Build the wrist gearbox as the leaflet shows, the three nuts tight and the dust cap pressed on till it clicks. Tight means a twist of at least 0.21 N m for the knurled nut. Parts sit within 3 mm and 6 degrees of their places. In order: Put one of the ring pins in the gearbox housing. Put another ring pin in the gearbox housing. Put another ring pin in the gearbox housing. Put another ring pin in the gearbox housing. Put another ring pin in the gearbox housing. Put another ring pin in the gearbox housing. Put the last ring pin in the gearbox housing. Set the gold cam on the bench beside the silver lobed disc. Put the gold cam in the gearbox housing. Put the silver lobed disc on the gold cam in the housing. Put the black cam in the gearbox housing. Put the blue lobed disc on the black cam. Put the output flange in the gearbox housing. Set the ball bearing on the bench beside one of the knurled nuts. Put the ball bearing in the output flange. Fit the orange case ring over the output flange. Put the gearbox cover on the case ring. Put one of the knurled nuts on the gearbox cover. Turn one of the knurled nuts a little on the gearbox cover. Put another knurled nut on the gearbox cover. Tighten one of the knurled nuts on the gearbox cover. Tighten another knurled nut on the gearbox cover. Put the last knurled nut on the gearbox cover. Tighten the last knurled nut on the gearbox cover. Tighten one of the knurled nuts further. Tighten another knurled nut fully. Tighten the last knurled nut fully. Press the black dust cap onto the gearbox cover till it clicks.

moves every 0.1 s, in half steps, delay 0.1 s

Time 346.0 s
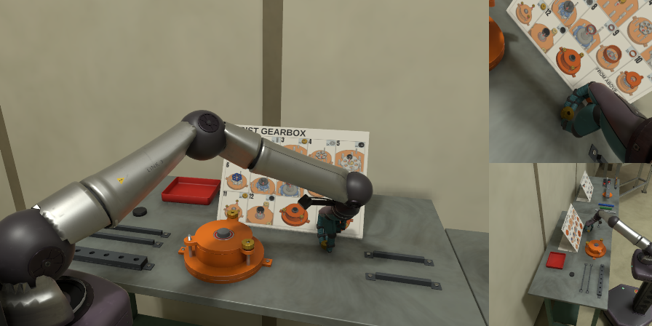C521 R552642466500600500492500600023t515526624i524564626m506564625r491540564l479539557e477556431

R457396493500446500500i499493498l500500498
R429394488500428500500t501511498r500500497l500500498
R404406482500416500500t502513497i499493498m500496498l500501498
R383426479501408502500t502514497i498492498m500495498r499500497l500501498
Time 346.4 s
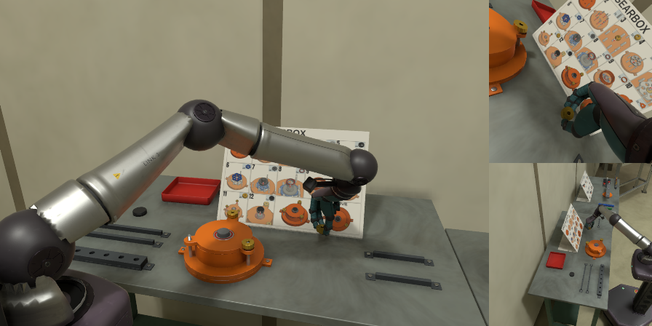C521 R546628466501600500466500594022t515526624i524563625m506563625r491540560l479540554e476550429

R371444477499402503500r499501498l500501498
R362460477499396503500
R359472476499392503500r500501499l500501499
R357482475499390503500e420454523
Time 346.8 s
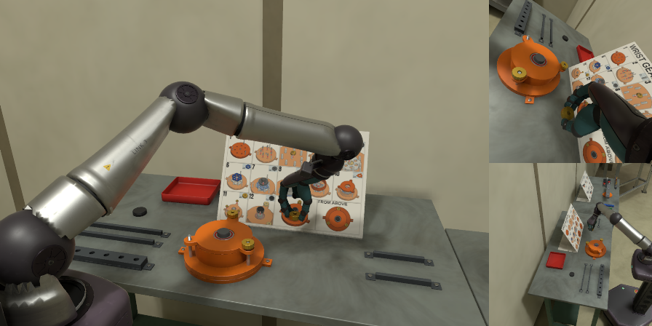C521 R524617462501600500418500557022t515527624i523563626m506563625r490541557l478541552e464540433

R357490475499390503500e412450520
R355496476498392501500r500501499e401448519
R355498476498394501500
R355498476498398501500
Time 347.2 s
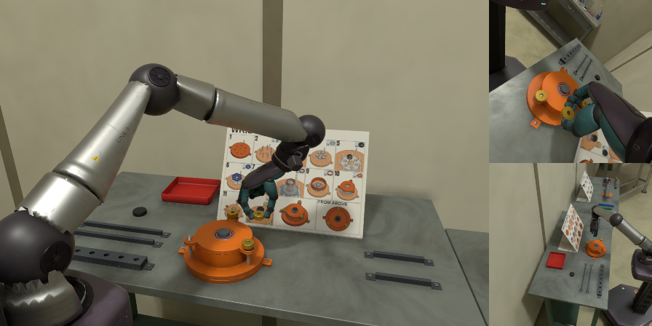C521 R503616459501600501400501506022t515527624i523563626m506563625r490541557l478542551e453533436

R357498475496404502500r500502499e371456506
R357498475498412501500e368458494
R363500474498422501500
R389504478498440501500
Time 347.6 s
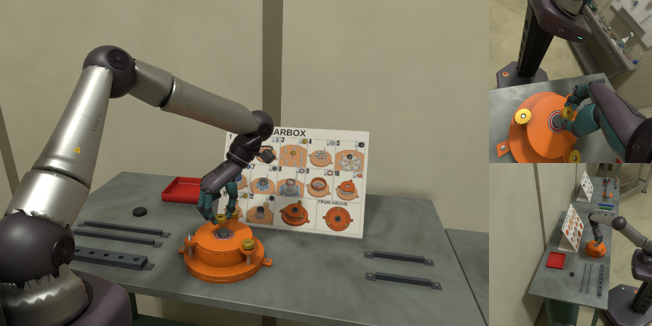C521 R480616455500600500412501453022t515527624i523563626m506563625r490543556l478542551e432525437

R419510482498460501500
R456510489498478501500
R480506494
hold
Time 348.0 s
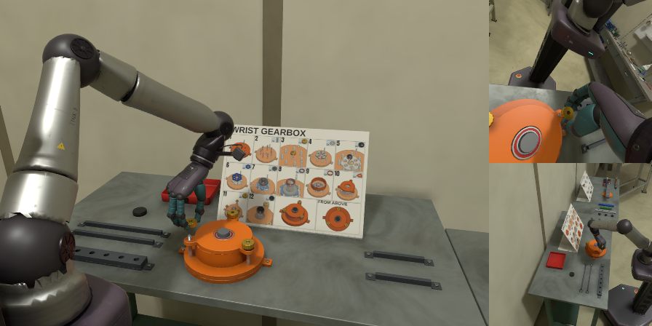C521 R464617452500600500429500430022t515527624i523563626m506563625r490543556l478542551e418520433

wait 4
R501500497
R503500497
hold
hold
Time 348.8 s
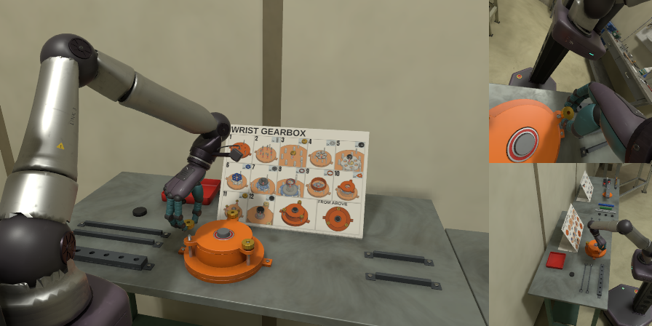C521 R464617452500600500430500429022t515527624i523563626m506563625r490543556l478542551e418520433

hold
hold
R501504497
R501508497
R500512496
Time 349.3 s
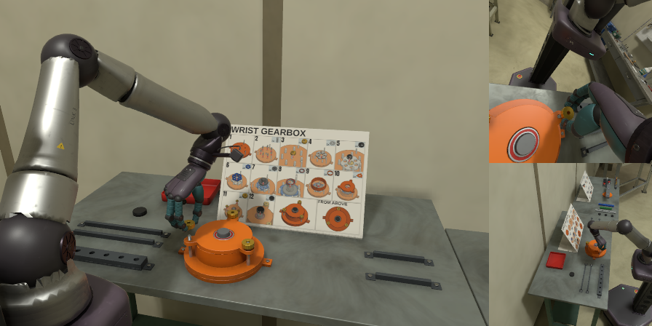C521 R464618452500600500429500429022t515527624i523563626m506563625r490543556l478542551e418521434

R500512496
R499512498
R499512498
R499514498
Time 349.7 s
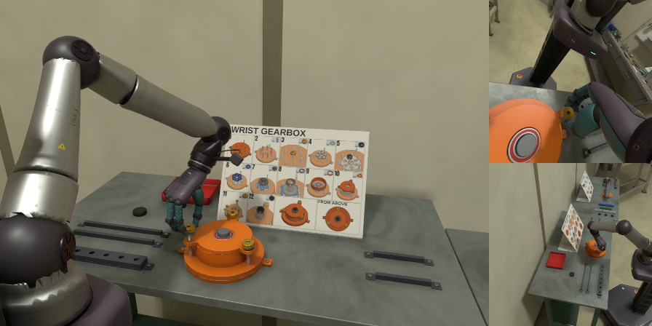C521 R464620452500600500429500429022t515527624i523563626m506563625r490543556l478542551e418522435

R501514497
R501514497
R501512497
R501512497
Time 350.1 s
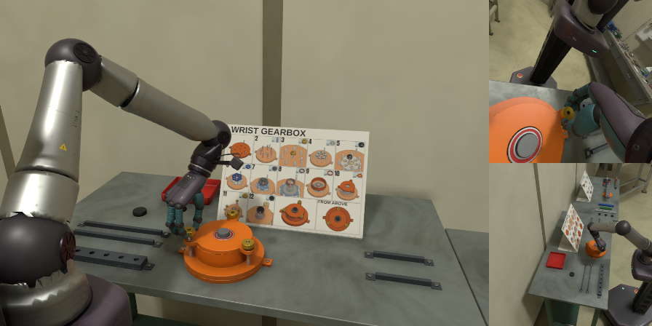C521 R464622452500600500430500429022t515527624i523563626m506563625r490543556l478542551e419523436

R501512497
R501510497
hold
hold
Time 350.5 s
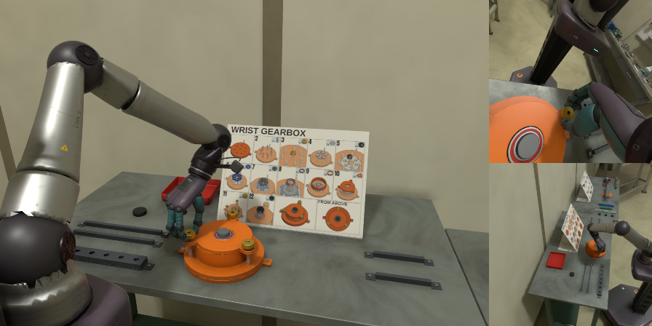C521 R464624452500600500429500429022t515527624i523563626m506563625r490543556l478542551e419524436

R501500497500522500500t502516496i499491497m500494498
R501500497500550500500t502518494i499489496m500493497
R501500497500588500500t502519494
R501500497501616502500i498490497
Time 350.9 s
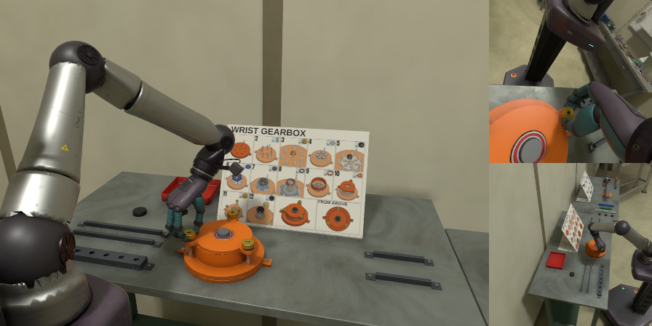C521 R464624452500600499419500441021t514527624i524562625m506563624r490543556l478542551e420524436

R501500497503636501500
R501500497503644501500
R501500497500646500500
R501500497500646500500
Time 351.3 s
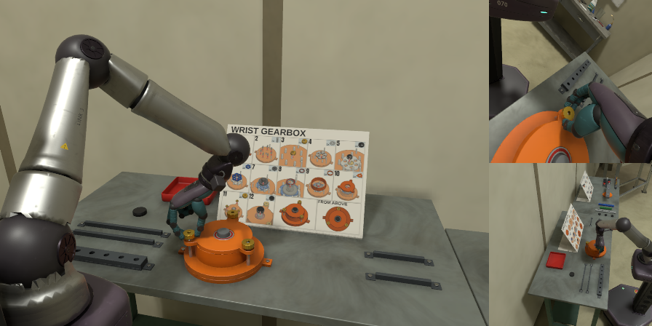C521 R464625452500600500401500513021t513527624i524563625m507563624r490543556l478542551e424521434

R501500497500646500500t505519495m499492497
R501500497502648499500e450456452
R501500497502648499500
R500500496502644499500t503514496i499492497m500494498
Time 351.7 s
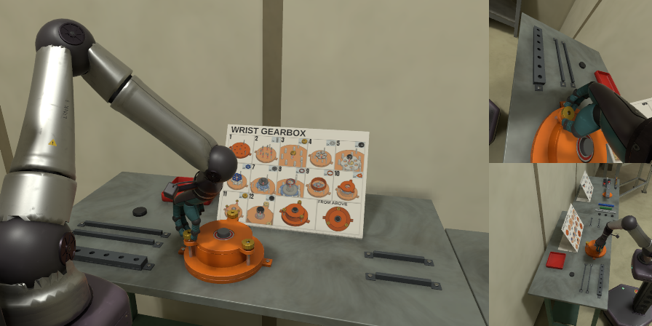C521 R464625452500600500452500588021t515527624i524563625m506563624r490543556l478542551e417512425

R499500494500624500500t500505499i500497499m500498499
R499500494500594500500t499499500i500501500m500502500e438476456
R499500494500538500500t500497500i500503500m500504500
R500500496500482500500t501496500i499504500m500503500
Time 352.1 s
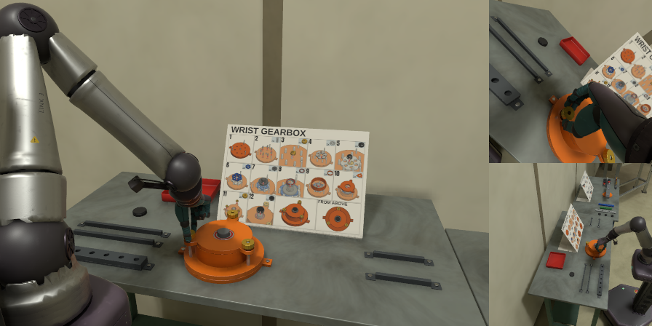C521 R464625452500600500506500600024t513526624i524564625m506565625r490543556l478542551e409508418

R501500497499424498500
R502500499500386500500t500499500m500501500e568534553
R501500497500366500500t500501500i500503500r500499501l500500501
R502500495501356502500m500501500r500498504
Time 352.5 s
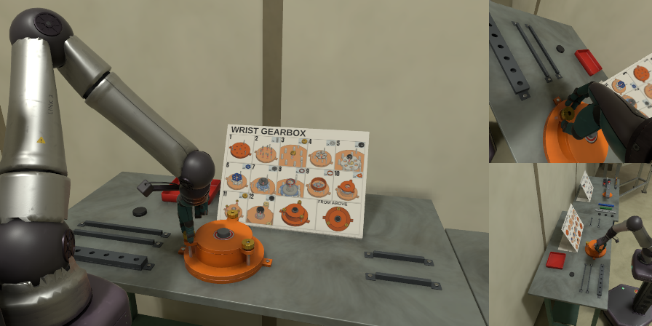C521 R464625452501600500465500594030t514523624i523568625m506568625r490543556l478542551e413510422

R502500495501354502500t501501500m500501500r500499503l501498505
R502498495499352503500r500498506l500499503
R500498496499352503500m500501501l500499502e523546547
R500498496498352501500r500500504l501498503
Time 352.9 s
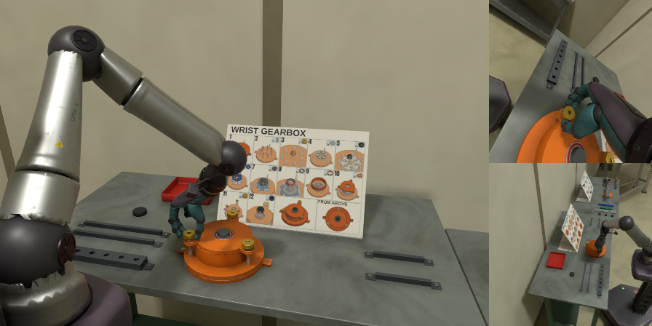C521 R464625452501600500407500538031t515524624i524570625m506569625r490541561l478540555e423517430

R499500498498354501500r500500502
R500500500498358501500t500504500i500495500m500495500r500500503l501499504
R500498500498378501500
R500498500498406501500t500499500i500495500m500495500
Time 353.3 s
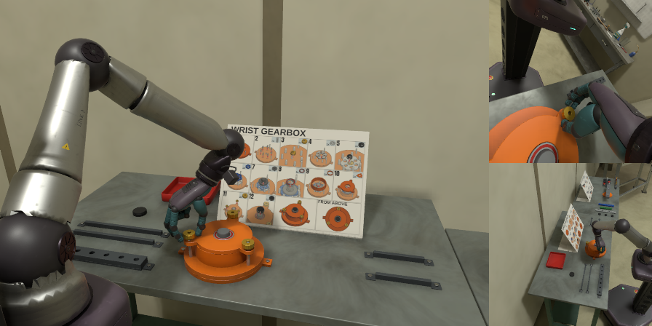C521 R464625452500600500413500450026t515525624i524566625m506566625r490540566l479538559e422523436

R499498498498462501500i500495500m500495500
R499498498500518500500i500495500m501500500
R501500497500574500500t500501500i500499500m500499499
R504500498500614500500t501509499i499497499m500496498r500500499l500501499
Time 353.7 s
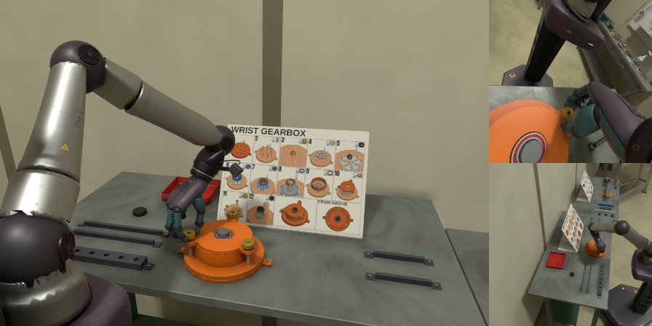C521 R463625452500600500419500442025t515523624i524563626m506564626r490540566l479538560e420524437

R504500498500634500500t501515497i499494498m500493497r500500497l500500497
R502498499502644499500t501512498i499494498m500494498l501500497
R501498497502646499500t502512497i499493497m500493497r500500497l501500497
R501498497503646501500t502514496i499492497m499492497r500500497l501501497
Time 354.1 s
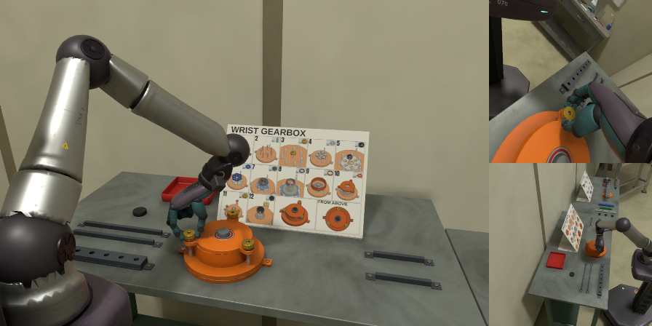C521 R463625452500600499403501523022t514526624i524563625m506563625r490540563l480539556e424520433

R501498497503646501500t502516495m499491496e468460458
R501498497503646501500t503518495i498491497m500490496r500500497l500500498
R501498497500648500500m500490496r499500497l500500498
R500498496500644500500t502513497i498493498m500493498r500500498
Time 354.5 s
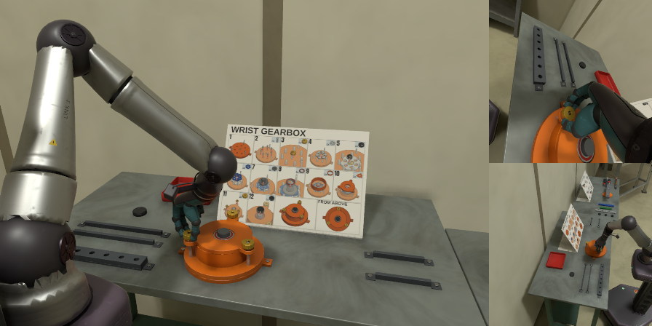C521 R464625452500600500443500582021t515526624i524563625m506563625r491540560l479539554e420515428

R500498496500624500500t500505499i500498499m499498499r500500501l500500501e423464443
R499498494500594500500t499499500i501501500m500501500
R499498494500538500500t500497500i501503500m500503500
R500498496499480498500m500502500
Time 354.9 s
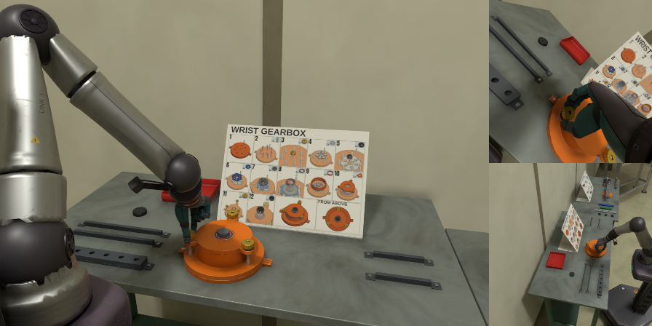C521 R464625452499600500506500600024t514525624i525564625m506565625r491540560l479539554e409508419

R503500497501424497500e546520538
R502500499500386500500t500501500m500500499
R501500497500366500500
R500500496499356503500t500501500i499503500m500503500r500500502l500500502
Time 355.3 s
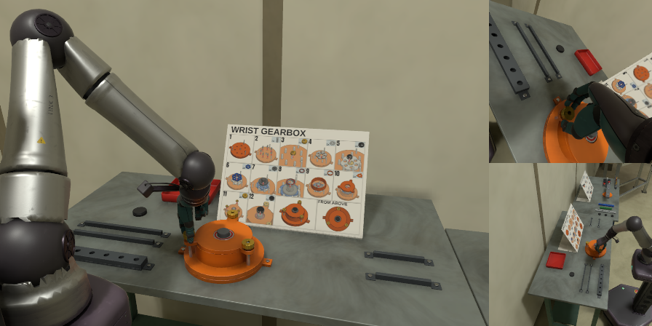C521 R464625452501600500456500590027t515524624i525566625m506567625r491540560l479539554e416512425

R501498493499354503500
R502498495499352503500r500500502e540550550
R500498496499352503500i500501500r500500502l501500501
R501500497499352503500l500500502
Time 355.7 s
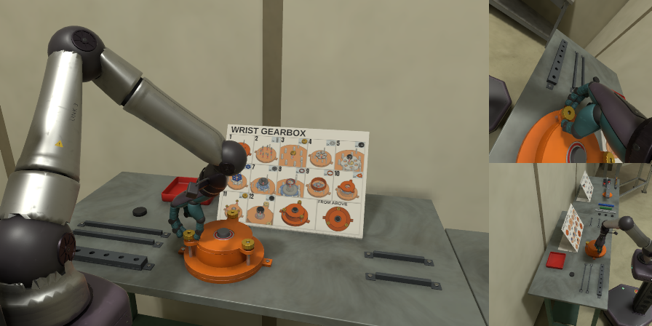C521 R464625452501600500407501538030t515524624i524569625m506569625r491540563l479539556e423517430

R499500498499354503500i500501500r500500502
R501498497498358501500t500504500i500496500m501496500r499500503l500500503
R500498500500376500500
R500498500500406500500t500499500i500496500m500496500
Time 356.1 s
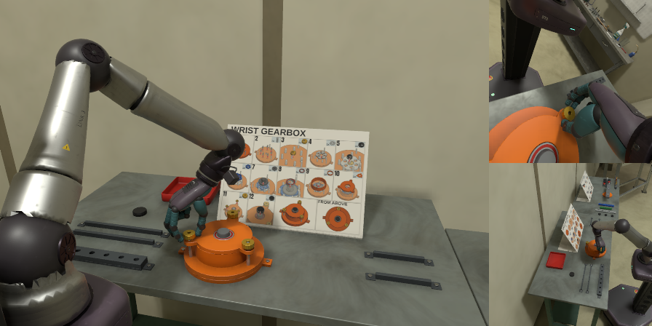C521 R464625452500600500409500458027t515525624i524567625m506568625r490540566l479539559e423523436

R500498500498462501500i500496500m500495500
R499500498498518501500i500496500
R501500497500576500500i500498500m500501500
R501500497500614500500t501507499i499498499m500498499r500500499l500500499
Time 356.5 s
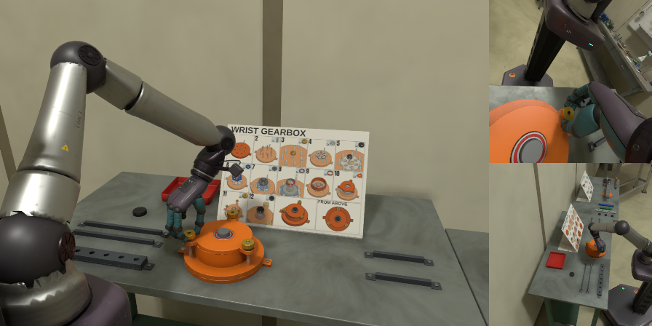C521 R463625452500600499415500447025t515523624i524563625m507564626r490540566l479539560e421524437

R502498499502634499500t501515497i499495498m499494497r500500497l500500497
R502498499500642500500l501500497
R502498499503646501500t501514497i499493498m499492497r500500497
R501498497503646501500t502512497i499494498r500500497l501501497e482462464
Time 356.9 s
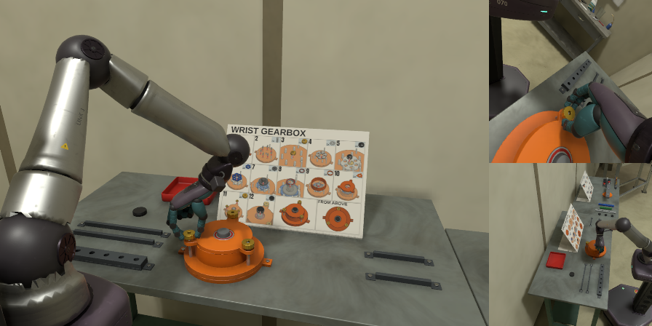C521 R464625452500600499401500513022t514527624i524563625m506564625r490540564l479539557e424521434

R501498497502646499500t502514496i498493498m500492497
R501498497500646500500t502516496i498492498m500491497r500500497l500500498
R501498497500646500500t502517495i498491497r500501497l500500498
R501498497502642499500t502513497i499493498m500493498r500500498
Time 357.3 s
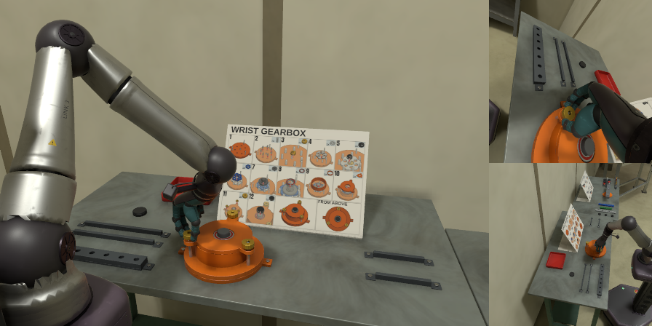C521 R464625452500600500444500583021t514527624i524563625m506564625r490540560l479540555e420515428

R500498496502622499500t501504499i500498499m500498499r500500501l500501500e425466446
R500498496502596499500t500499500i500502500m500501500l500500501
R500498496500560500500t500497500i500504500m500503500
R500498496
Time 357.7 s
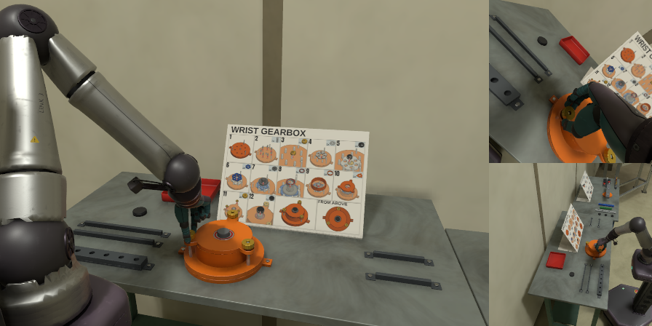C521 R464625452500600500508500600024t514526624i524565625m506566626r490540561l478540554e408508419

hold
Rt500501500m500500499
Rt500501500
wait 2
R502498499
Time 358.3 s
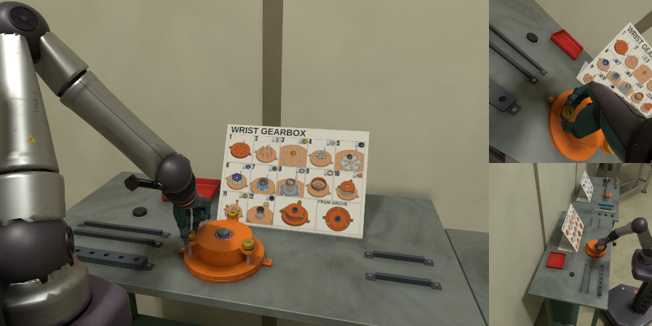C521 R464625452500600500515500599027t514525624i524567625m506568625r490540561l478540554e406507417

R504496498500488500500
R504496498500466500500
R502498499500432500500i500502500m500502500r500500502l501500502
R502500499500398500500t500499500l501499503e567530551
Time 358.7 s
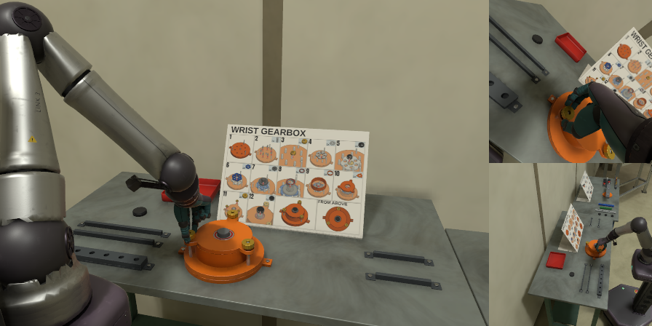C521 R464625452501600500499500600027t514525624i524567625m506568625r490540561l478540555e409508419

R501500497501372502500t501499500r500501503
R503500497501360502500r500500502l500500502
R502498495499356503500r500500502
R502498495499354503500l500500501e547550551
